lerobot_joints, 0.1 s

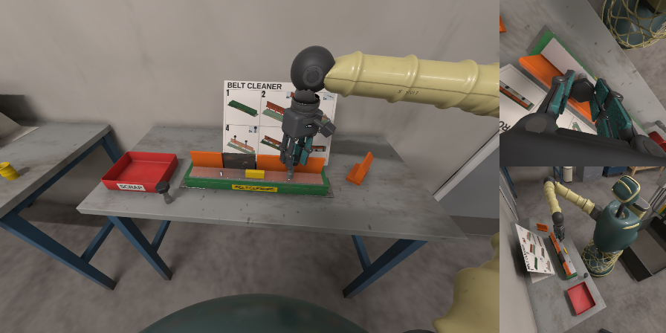R joints 121 54 81 128 114 92 -127, 535 -177 950, 0 1 -100, -32 95 0, 38. Torso joints 431. Camera 134 -9 1287, 74 -7 -67, -10 -99 0
{"j1.pos": 121.0, "j2.pos": 54.5, "j3.pos": 81.4, "j4.pos": 127.6, "j5.pos": 114.4, "j6.pos": 92.3, "j7.pos": -126.6, "grip.pos": 34, "t1.pos": 431.0}

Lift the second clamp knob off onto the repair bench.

{"j1.pos": 120.7, "j2.pos": 54.4, "j3.pos": 81.8, "j4.pos": 127.6, "j5.pos": 114.4, "j6.pos": 92.5, "j7.pos": -131.2, "grip.pos": 25, "t1.pos": 431.1}
